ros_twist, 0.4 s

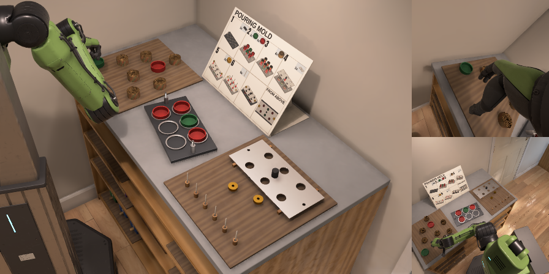R 392 -284 112, 0 0 -100, 81 -59 0, 73, tips 15 3 124, 24 91 126, 6 91 125, -10 40 66. Base. Camera -1107 -372 1120, 70 -17 -69, -22 -97 1

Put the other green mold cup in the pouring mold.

twist: {linear: {x: 0.000, y: -0.002, z: 0.000}, angular: {x: 0.00, y: 0.00, z: 0.00}}
gripper: {position: 0.073}
thumb: {thumb_x: 0.000, thumb_y: 0.000, thumb_z: 0.000}
index: {index_x: 0.000, index_y: 0.000, index_z: 0.000}
middle: {middle_x: 0.000, middle_y: 0.000, middle_z: 0.000}
ring: {ring_x: 0.000, ring_y: 0.000, ring_z: 0.000}
cmd_vel: {linear: {x: 0.000, y: 0.000}, angular: {z: 0.242}}
